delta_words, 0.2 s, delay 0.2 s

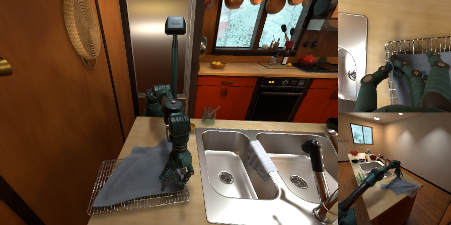R 51 572 394, 6 97 -25, -100 4 -8, 2, tips 0 -15 145, 35 78 145, 12 5 148, -12 5 146, -35 84 143. Camera 1552, 0 52 85, 100 0 0

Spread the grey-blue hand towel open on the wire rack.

R right 2 down 5 near 5 tipaway 0 close 2t500515494i500500500m500487494r500489495l500504497
